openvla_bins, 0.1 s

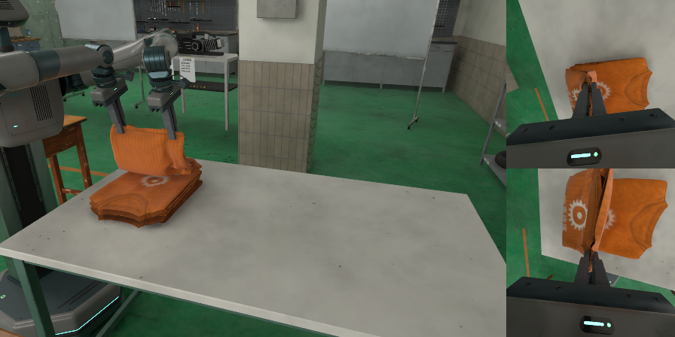R -458 -138 1219, 5 79 61, -26 60 -75, 8. L -267 -114 1170, 5 79 61, -26 60 -75, 6. Base. Camera 627, 1 -91 -41

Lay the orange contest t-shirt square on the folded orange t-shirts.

127 133 126 130 129 128 9 127 134 126 129 128 128 9 128 128 128
